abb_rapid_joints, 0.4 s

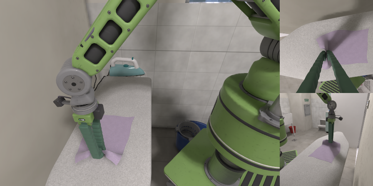R joints -61 53 85 0 43 18, 386 564 937, 0 0 -100, 68 -73 0, 2. Torso joints 105. Camera 53 646 1426, 61 -53 -59, -66 -75 0
MoveAbsJ [-60.7,52.7,84.5,0.2,42.5,17.6], vmax, fine, tool0;
g_MoveTo 2.4;
Set_torso [105.0];

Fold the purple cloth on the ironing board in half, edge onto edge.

MoveAbsJ [-57.4,49.1,86.8,0.2,44.2,14.4], vmax, fine, tool0;
g_MoveTo 5.1;
